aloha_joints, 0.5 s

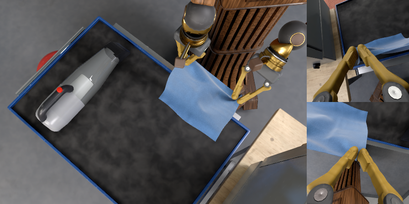R joints 165 2 -16 125 0 -35 30, 369 -336 190, 5 -6 -100, -72 -70 0, 2. L joints 114 -4 68 90 66 35 -112, 502 -205 195, 50 -57 -65, -75 -66 0, 2. Torso joints 505. Camera 740 -462 1015, -29 2 -96, 9 100 0
[1.994, -0.062, 1.183, 1.568, 1.148, 0.614, -1.957, 0.02, 2.874, 0.040, -0.271, 2.185, -0.006, -0.605, 0.532, 0.02, 0.505]

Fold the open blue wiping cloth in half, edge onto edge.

[2.149, 0.040, 1.244, 1.727, 1.271, 0.671, -1.965, 0.05, 3.031, -0.114, -0.308, 2.181, 0.183, -0.876, 0.375, 0.05, 0.505]
